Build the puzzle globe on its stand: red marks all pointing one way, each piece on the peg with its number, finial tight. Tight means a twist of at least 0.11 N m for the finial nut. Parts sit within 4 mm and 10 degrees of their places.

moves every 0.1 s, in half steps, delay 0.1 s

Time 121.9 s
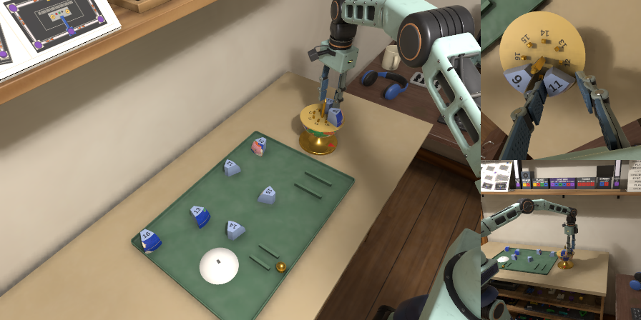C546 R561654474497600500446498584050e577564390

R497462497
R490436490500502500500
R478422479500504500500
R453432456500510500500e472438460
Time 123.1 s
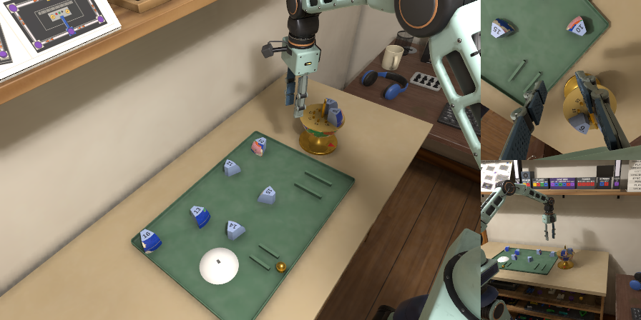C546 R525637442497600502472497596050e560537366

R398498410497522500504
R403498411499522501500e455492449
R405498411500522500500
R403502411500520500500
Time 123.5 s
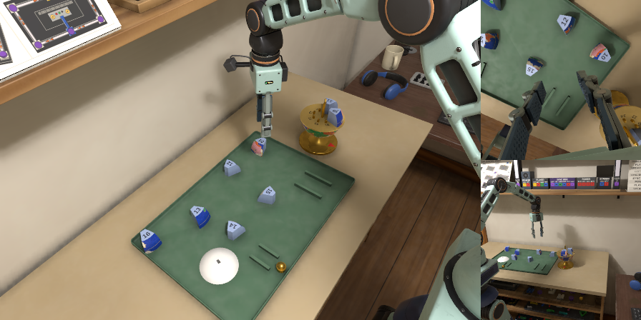C546 R503636423497600502488498599054e550534355

R403512417499520501500
R407538421499520501500
R413564423499520499500
R414582425500520500500
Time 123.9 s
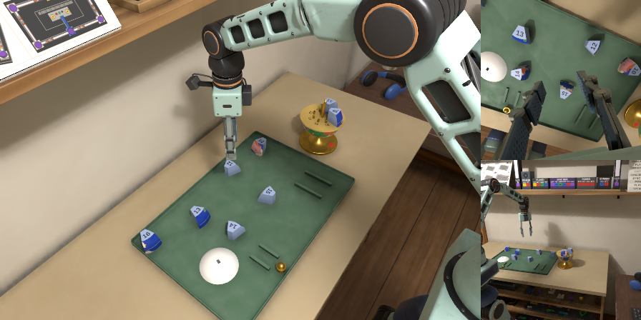C546 R483640405498600502504498600054e540536346

R420590430499518501500
R432596441500514503500
R443598452501512501500
R465578470
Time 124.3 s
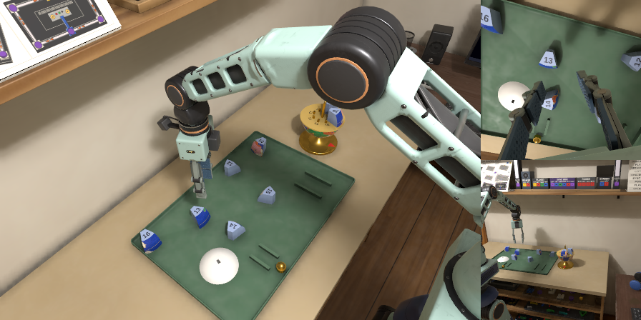C546 R465659390499600502517498598054e527548342

R485548486499502501500
R499518499
hold
R500500500501500501500
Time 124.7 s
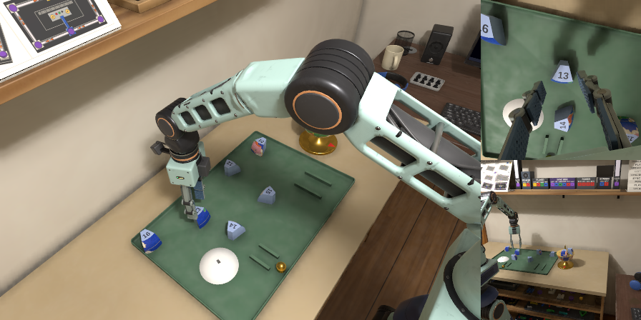C546 R461671386499600502521498598054e522555342

hold
hold
R501512499
R501528496
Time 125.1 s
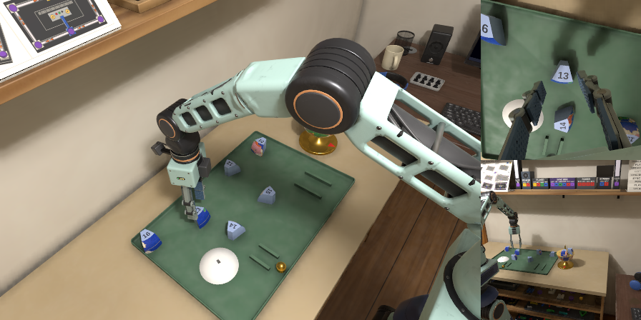C546 R461671385499600503521498598054e522555341

R501542496
R501546499
R500534500
R500516500500500500476
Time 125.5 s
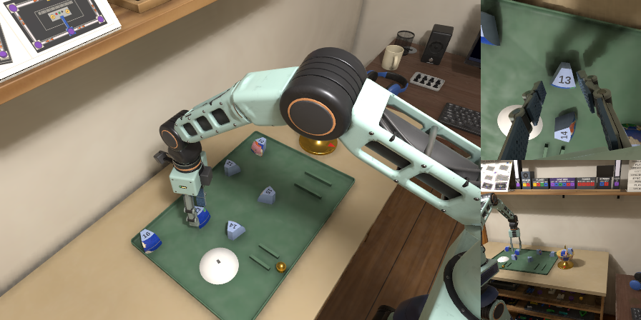C546 R461679385499600503521498598054e520559342

R500504500
R500502500
hold
hold
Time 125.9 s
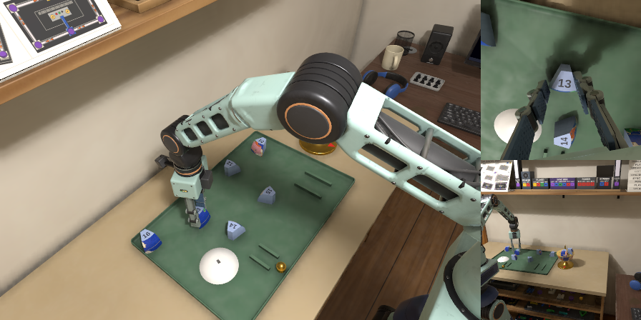C546 R461681385499600503521498598041e520560343

hold
R500498500
R503484503499504501500
R509464511499510501500e508478494
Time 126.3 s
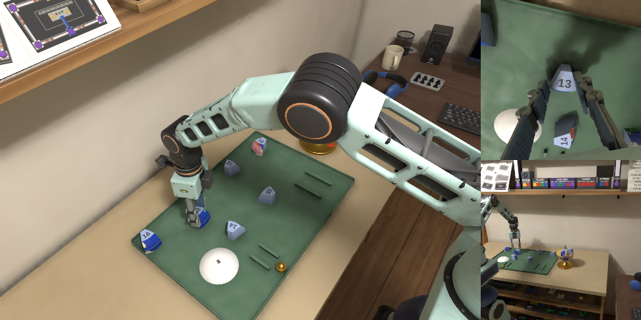C546 R461681385499600503521498598040e520560342

R528446529500528500500e515466495
R548438548501550499500
R570432571499572499500
R585432585499586499500
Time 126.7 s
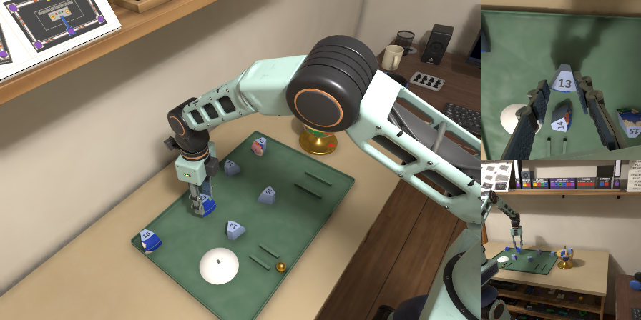C546 R467671391499600503541498591040e524553342

R588434591499592499500
R585436594501594499500
R583442592501592499500
R585450594500592500500
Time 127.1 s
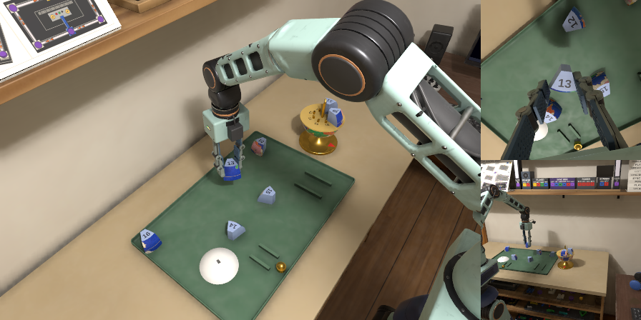C546 R486656410501600503589498545040e531545346

R585472594500592500500
R586490595500594500500
R589500589499596499500e508528544
R592500586500594500500e510530545
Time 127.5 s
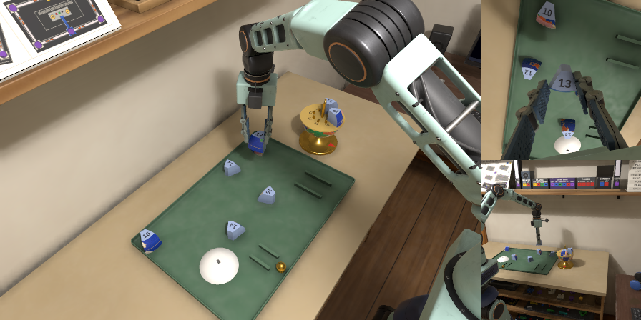C546 R505649430502600501597498477040e536546354

R590502588501594499500
R588502594501594499500
R585502594501594499500
R586500592503594500500
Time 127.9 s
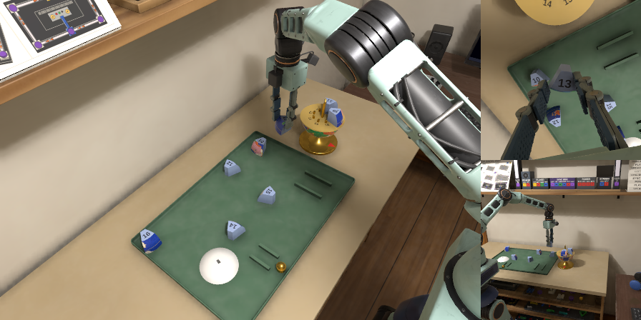C546 R525649448503600499558497419040e540554366

R586500587503590500500
R580500578501582501500
R560500559501562501500
R536500537500538500500
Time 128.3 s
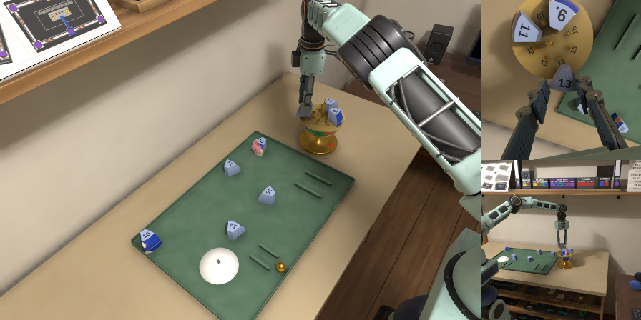C546 R543649466502600497496497400040e550566380

R515500517501518499500
hold
hold
hold
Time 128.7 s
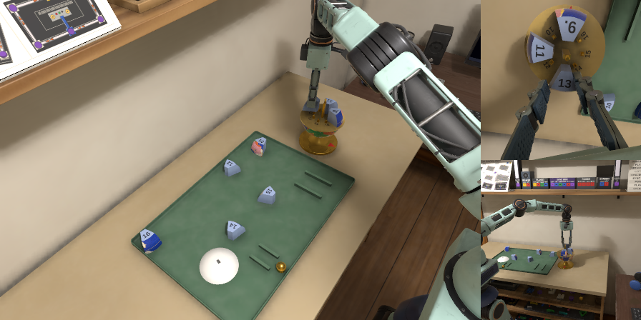C546 R548650471501600497478498403040e555570385

R502502504
R503506508500502500500
R503510506
R500510503
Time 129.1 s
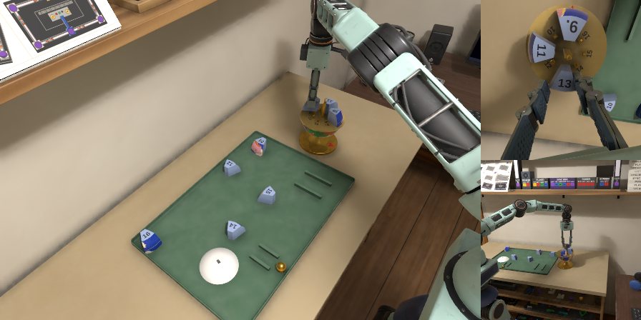C546 R548650471502600497477498403040e555571385

R499510501
R500510500
R500510500
hold
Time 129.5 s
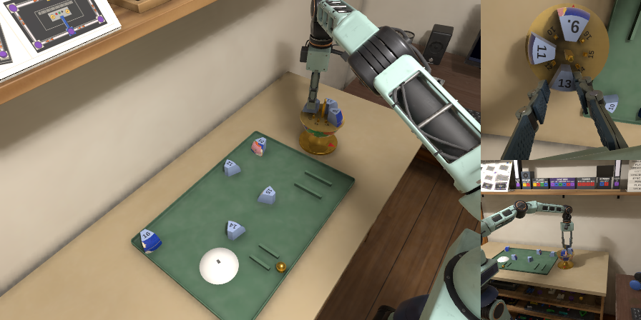C546 R548652471501600497477497403040e556572386

hold
hold
R499502501
R499506501
hold
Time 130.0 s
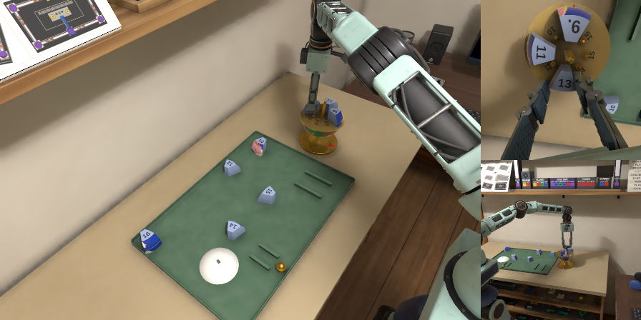C546 R548653471502600497477498403040e555572386

R500504503500500500514
R500502503500500500510
hold
hold
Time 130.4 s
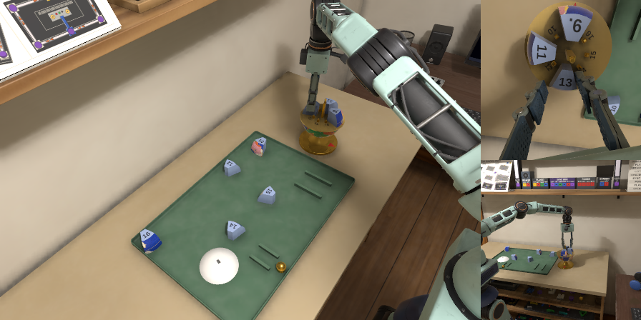C546 R548654472502600497477497403052e556573386

R499496499
R499484499
R500472497
R494468486
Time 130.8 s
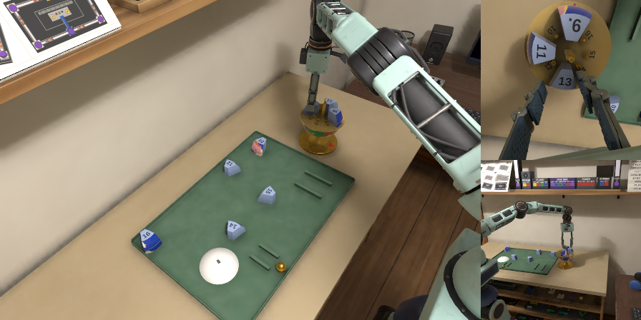C546 R548653472501600497477497403050e555572386

R482474469
R464486439e443448441
R451496410500502500500
R442498393
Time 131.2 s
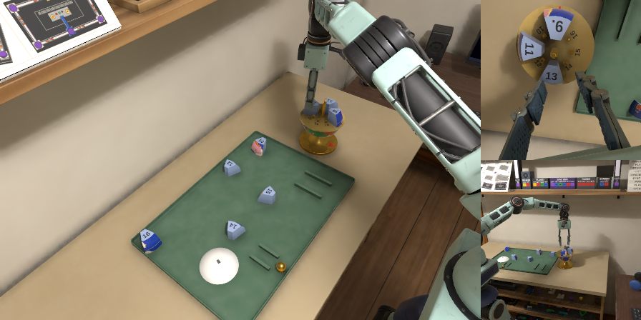C546 R544648465501600497477498403050e549564379

R441498387499502499500
R441500387499504499500
R439502387499504499504
R441504390e463464411
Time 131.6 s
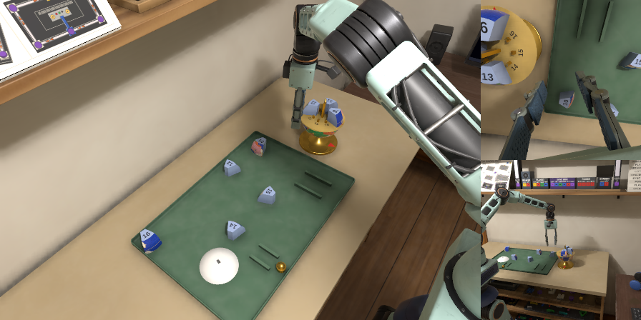C546 R531647441501600498475498403050e536550358

R443514391499502499500
R446538394
R449562400499502499500
R456580415
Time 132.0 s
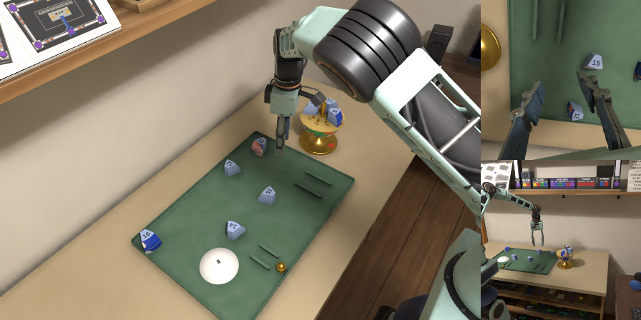C546 R519651417501600498473498404054e529543340

R464586433
R479570464500502500500
R490546488
R499520499
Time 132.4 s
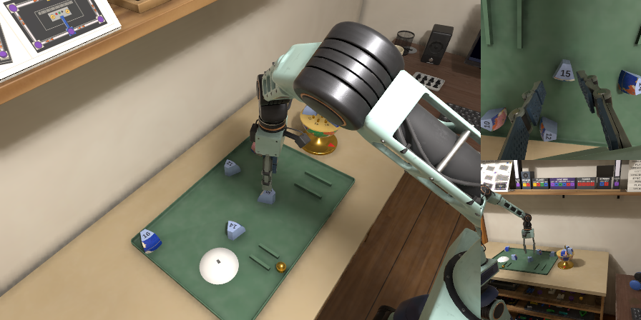C546 R511668403502600498472499404054e523547333

R500504500499500501500
hold
R500500500
R500502500
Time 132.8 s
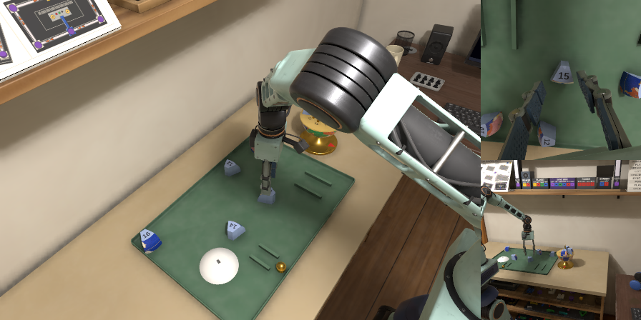C546 R511671403501600498472498404054e523549334

R500514503
R499528504
R497540503
R499544501
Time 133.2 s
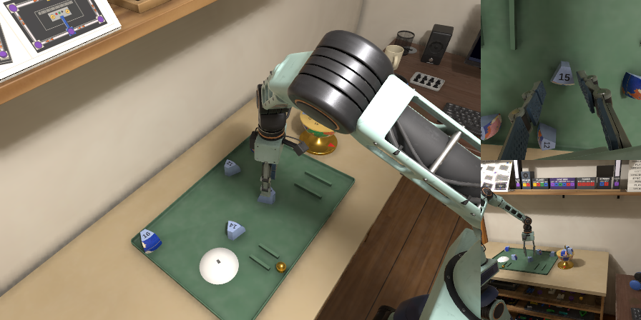C546 R510674403501600497472498404054e522551336

R500534500
R499518501500500500476
hold
hold
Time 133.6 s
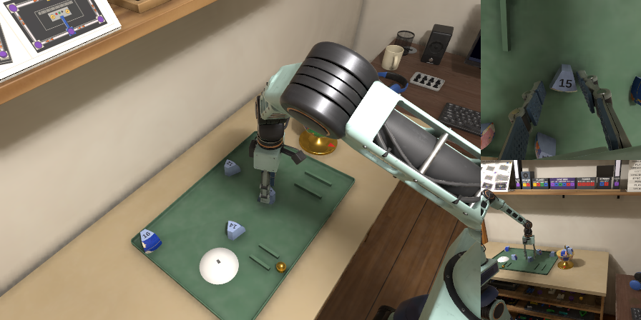C546 R510681404501600497472498404053e521555338

hold
hold
hold
R500498500500498500500
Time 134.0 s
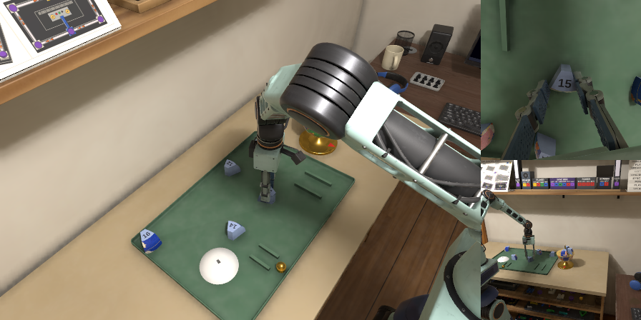C546 R510681404501600497472498404041e521555338

R501484501
R504468507500492500500
R518452525500476500500e517476505
R534442546500460500500
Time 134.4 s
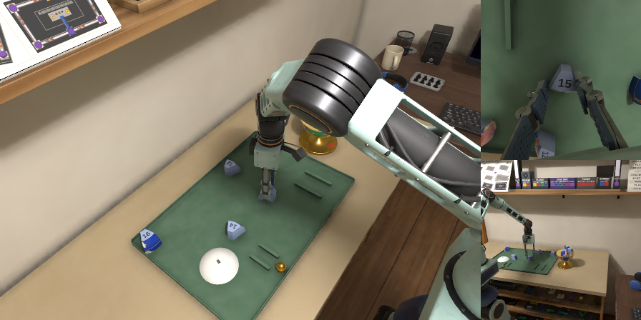C546 R510678404502600497475498403040e522553338

R552440568500440500500
R565442586500424500500
R569444593499418501500
R571444594500416500500
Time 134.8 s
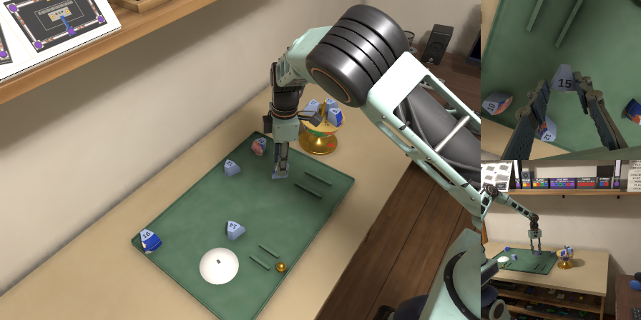C546 R521665418502600498517498402040e530546346

R568442591500416500500
R566442590500416500500
R565450591501418501500
R564460590501420501500e553516561
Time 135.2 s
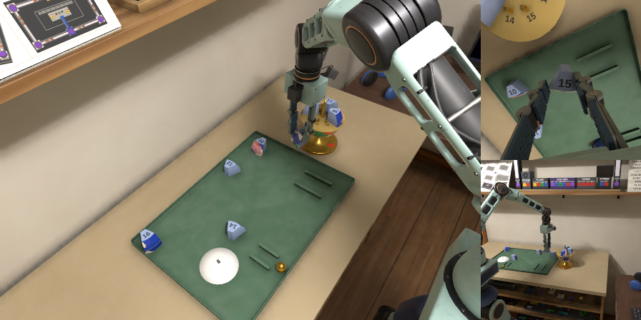C546 R536653438503600499572497431040e544543361

R555478573501434501500
R538496553501452499500
R522510529501474499500
R507514513503490500500
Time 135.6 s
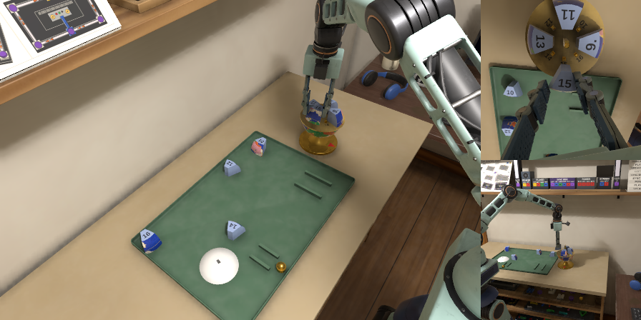C546 R548647455502600501596498473040e554548372

R502510504
R499504499500500500500
R499500499
R500500500
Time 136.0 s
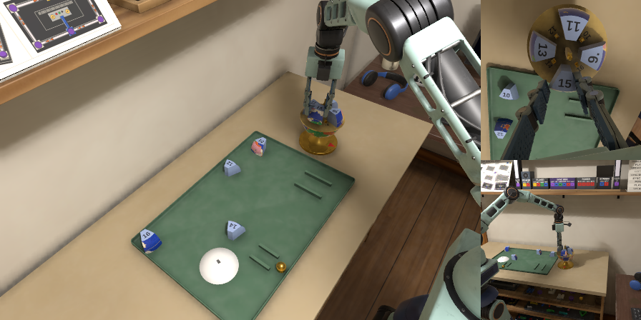C546 R549650456502600502597498478040e555549374

hold
R501504501
R502508504501502499500
R500510503
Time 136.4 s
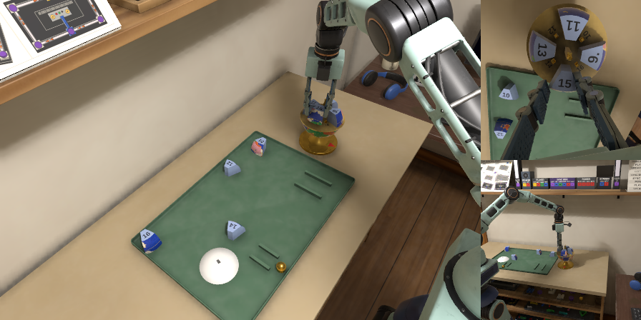C546 R549650456502600501597498477040e555549374

R500510500
R500512500
R500512500
R500508500
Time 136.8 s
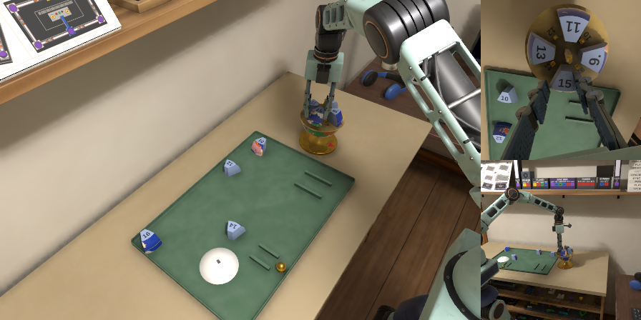C546 R549652457503600502597497477040e554550374

hold
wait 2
R500502500
R500506500
hold
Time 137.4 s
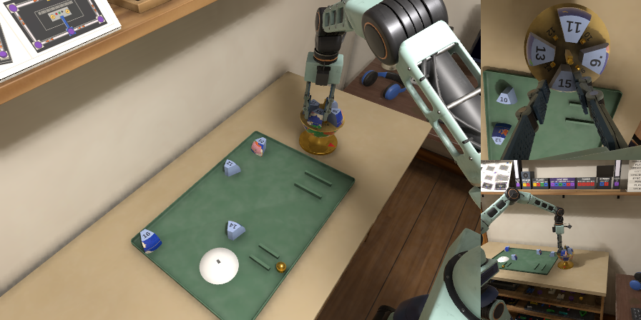C546 R549654457503600502597497477040e554551375

R500502500500500500515
R501500499500500500510
hold
hold
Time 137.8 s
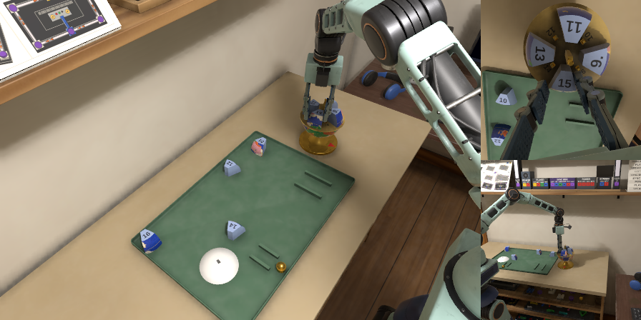C546 R550654457503600502597497477048e554551375

R499496501
R497482500
R494468500
R477468498
